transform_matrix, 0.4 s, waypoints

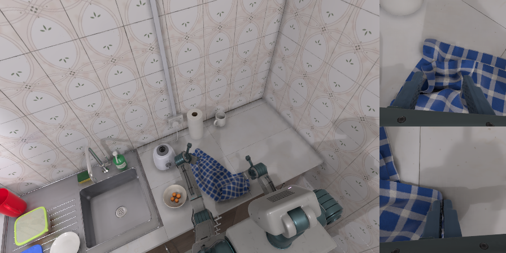R 492 -239 890, 42 4 -91, 9 -100 0, 3. L 738 16 936, 37 -53 -77, -82 -57 0, 55. Camera -10 277 2236, 60 -20 -77, -41 -91 -8
right matrix: 0.906 0.086 0.415 0.492 0.078 -0.996 0.036 -0.239 0.417 0.000 -0.909 0.890; gripper: 0.003
left matrix: 0.442 -0.819 0.367 0.738 -0.626 -0.574 -0.528 0.016 0.643 0.003 -0.766 0.936; gripper: 0.055

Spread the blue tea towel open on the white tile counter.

right matrix: 0.902 0.086 0.423 0.492 0.078 -0.996 0.036 -0.238 0.424 0.000 -0.906 0.877; gripper: 0.025
left matrix: 0.442 -0.818 0.368 0.738 -0.626 -0.575 -0.527 0.017 0.643 0.003 -0.766 0.936
